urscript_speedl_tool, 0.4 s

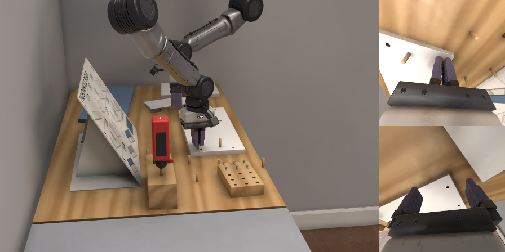R -42 631 1937, 0 100 0, 20 0 98, 94. L 18 651 1580, 0 100 0, -96 0 -27, 6. Base. Camera 1477, 0 36 93, 100 1 0

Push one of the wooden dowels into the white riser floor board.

speedl(in_tool([0.000, 0.000, 0.000, 0.00, 0.00, 0.00]), a=5) # right
rq_move(0) # right
speedl(in_tool([-0.006, -0.007, -0.025, 0.00, 0.00, 0.00]), a=5) # left
rq_move(255) # left
set_base([0.000, 0.000, 0.000])
